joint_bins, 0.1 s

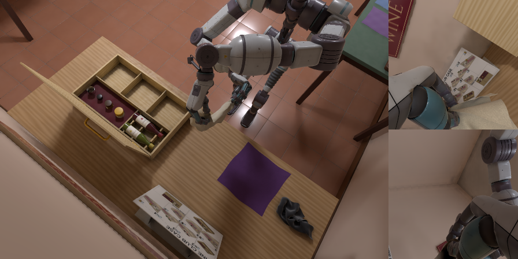R joints 46 30 -46 129 -52 -30 40, 668 32 1149, 99 13 -7, -1 58 81, 0, tips 20 52 151, 30 68 154, 6 67 153. L joints 140 6 -111 64 78 -88 45, 886 -7 1280, -7 50 -86, -100 -3 6, 0, tips 21 -50 152, 30 -69 154, 6 -67 153. Torso joints 480. Base. Camera 1327 168 2197, -37 -18 -91, -59 81 8

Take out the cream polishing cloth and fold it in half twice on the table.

124 131 131 130 132 130 134 0 128 128 128 128 128 128 128 128 128 125 125 127 125 127 126 129 0 128 128 128 128 128 128 128 128 128 128 128 128 128
